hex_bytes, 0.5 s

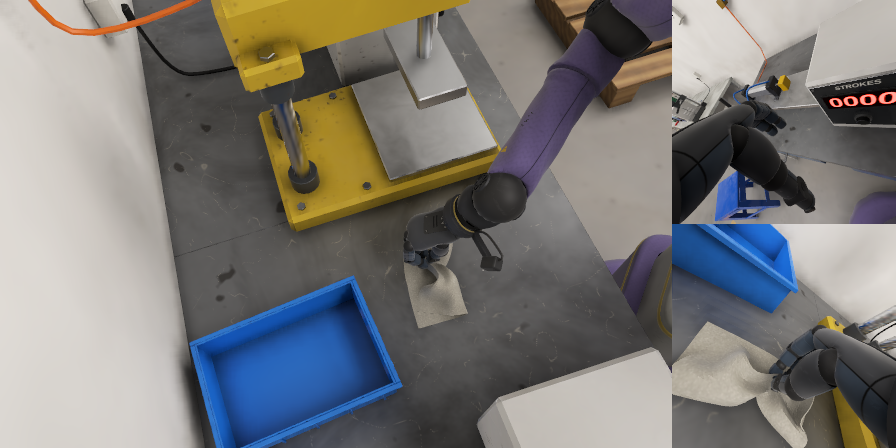R 57 844 362, 2 100 0, -100 2 9, 0, tips 16 31 106, 26 42 107, 7 42 107. L 460 642 51, 3 100 7, 48 -8 88, 83, tips 17 11 104, 26 -92 107, 7 -92 107. Camera 868, -10 89 45, 99 11 0

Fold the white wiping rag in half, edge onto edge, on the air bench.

7FE7FF80F7D77F47FBFFF800800800800800800800800800800800800800800800000800800800800800800800800800
